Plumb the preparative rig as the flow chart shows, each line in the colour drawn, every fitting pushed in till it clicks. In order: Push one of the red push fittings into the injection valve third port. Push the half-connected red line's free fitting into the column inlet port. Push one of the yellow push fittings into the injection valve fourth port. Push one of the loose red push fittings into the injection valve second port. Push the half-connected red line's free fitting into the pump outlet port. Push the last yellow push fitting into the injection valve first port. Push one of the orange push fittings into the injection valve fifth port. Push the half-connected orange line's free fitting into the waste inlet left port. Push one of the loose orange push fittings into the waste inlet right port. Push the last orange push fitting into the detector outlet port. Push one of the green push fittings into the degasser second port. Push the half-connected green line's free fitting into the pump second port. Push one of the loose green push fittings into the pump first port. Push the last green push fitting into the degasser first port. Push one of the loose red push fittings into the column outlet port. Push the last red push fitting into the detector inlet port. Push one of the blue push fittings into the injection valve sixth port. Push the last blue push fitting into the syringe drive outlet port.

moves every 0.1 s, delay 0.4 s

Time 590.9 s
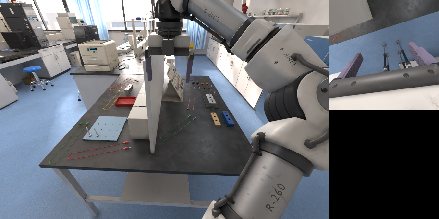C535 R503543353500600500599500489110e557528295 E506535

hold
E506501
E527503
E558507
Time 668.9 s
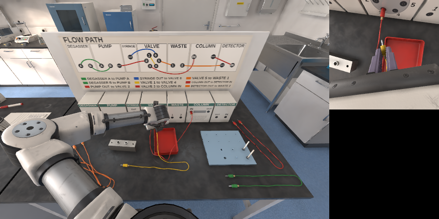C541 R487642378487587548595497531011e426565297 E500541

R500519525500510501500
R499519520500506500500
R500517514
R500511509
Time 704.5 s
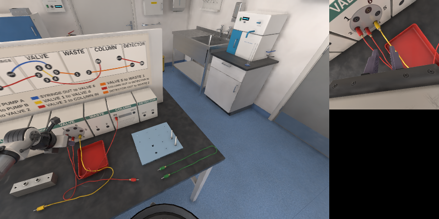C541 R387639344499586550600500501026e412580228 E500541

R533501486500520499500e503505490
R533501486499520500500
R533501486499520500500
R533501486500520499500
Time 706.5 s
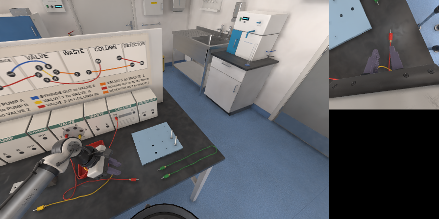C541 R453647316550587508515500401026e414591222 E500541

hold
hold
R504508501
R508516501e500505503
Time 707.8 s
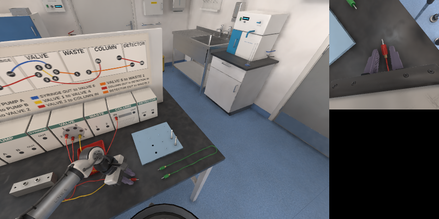C541 R463664314550586499499500400026e414600228 E500541

hold
R500500500
hold
hold
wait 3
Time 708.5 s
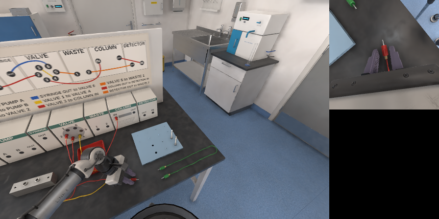C541 R463665315550586499499500400023e414600228 E500541

R500499500
R500493500
R500485500
R500478500
R500475500e497485499
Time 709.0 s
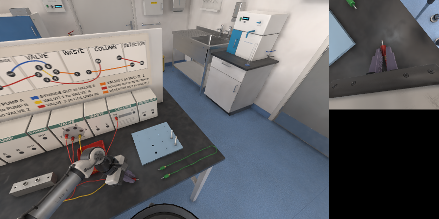C541 R463665315550586499499500400011e414600228 E500541

R499475500
R499479500
R500487500
hold
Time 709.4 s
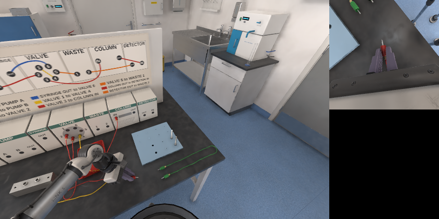C541 R463657315550587499499500400011e414596227 E500541

hold
hold
hold
R494490501500495500500
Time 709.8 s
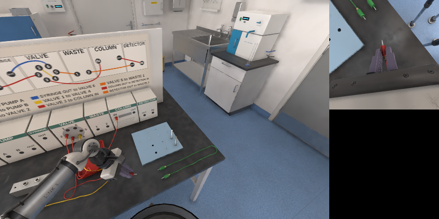C541 R463651315550587499499500400011e413594227 E500541

R486480502500489500500
R474475503500485500500
R466477504500483500500e504487481
R459484506500481500500e504488483
R457490507500480500500e504492486
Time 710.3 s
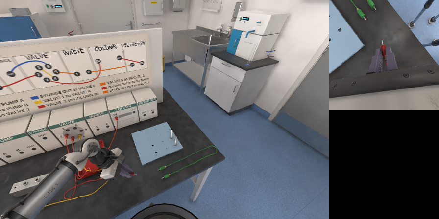C541 R461648315550587502503500400011e413592225 E500541

R455497507500481500500e504498488
R455499507500481500500e504500489
R455501506500481500500e503500492
R455500506500480500500e503500492
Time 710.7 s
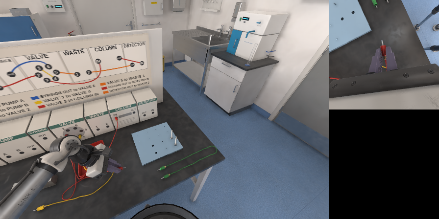C541 R447640317548587514528500404011e415588218 E500541

R454500507500480501500e502498494
R454500507500481501500e501498497
R455501507500481501500e500497499
R455500508500481500500e499498502
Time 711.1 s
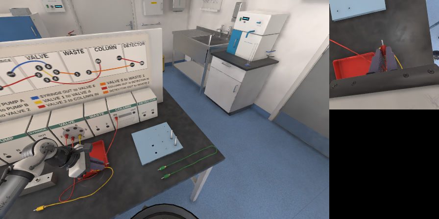C541 R429640319543586526552499415011e416588214 E500541

R455500507500481500500e499497502
R455500506500481500500e498498505
R456500506500481501500e498498505
R456500507500480501500e497496507
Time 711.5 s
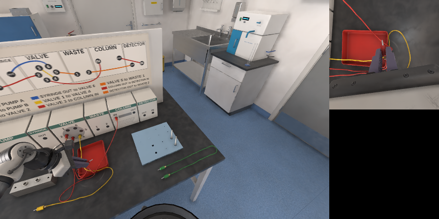C541 R410640322534587537574500433011e416587214 E500541

R455499508500480501500e497496508
R455499507500481500500e496495511
R455499507501481500500e496496512
R455500507500481501500e495496515
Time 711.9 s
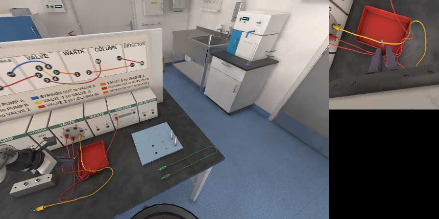C541 R392640325523587544589500455011e415586217 E500541

R455500507500480501500e495495516
R455500508500480501500
R455499507500481501500
R455500507500481501500
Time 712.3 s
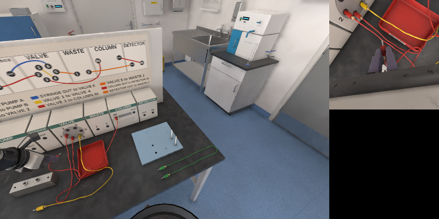C541 R373639327510586550598499481011e414584222 E500541

R455501507500481500500e495496527
R456504508500480500500e495496530
R461511509500480501500e497501528
R469520509500482501500e498508526
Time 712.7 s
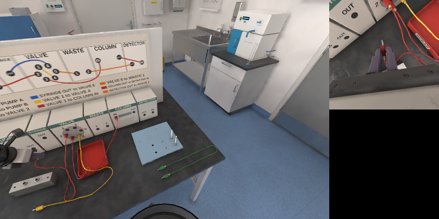C541 R354639330496587550600500508011e411583231 E500541

R479524511500488501500e500510523
R489527513500493500500e501513522
R495523512e500512520
R496516510
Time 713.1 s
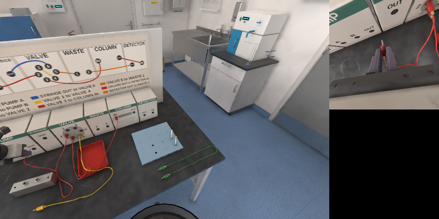C541 R338642333483587547594500535011e410584242 E500541

R497509505
hold
hold
hold
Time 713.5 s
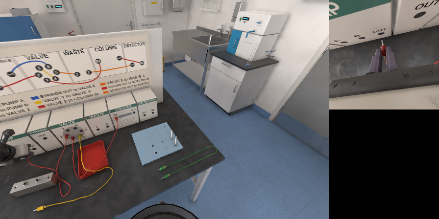C541 R333652338479587545590499543011e410589250 E500541

hold
R499500502
R498501505
R498501507
R498501507
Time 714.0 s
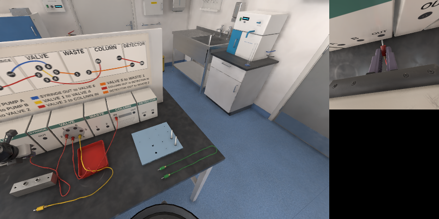C541 R332653339479587545590500543011e410589251 E500541

R497501506
R497501507
R497500508500500501500
R496500509
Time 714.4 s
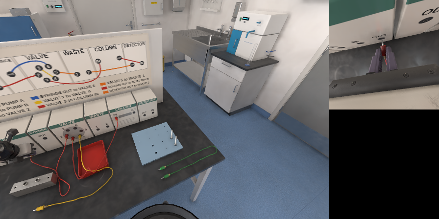C541 R331654341479587545590500543011e411590255 E500541

R496500510
R496500510
R496500509
R498500506
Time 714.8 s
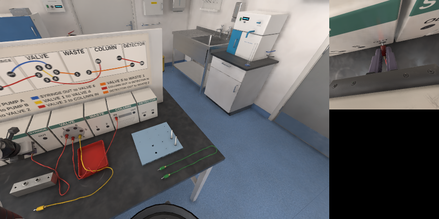C541 R330654344479587545590500543011e411590259 E500541

R499500503
R500500500
hold
R501500500
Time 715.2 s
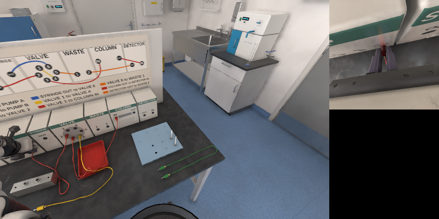C541 R329654345479587544590500543011e411591263 E500541

hold
hold
R500500500500500499515
hold
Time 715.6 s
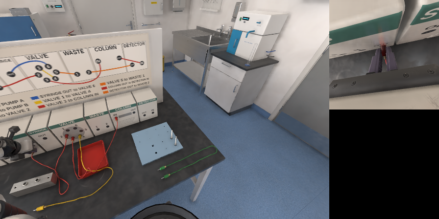C541 R330654344478586545590500543011e411591260 E500541

hold
hold
hold
hold
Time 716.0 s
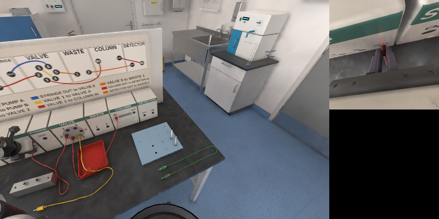C541 R330654344478587545590500543011e411591261 E500541

R501498499
R502490495
R504481489
R508471481e496480465
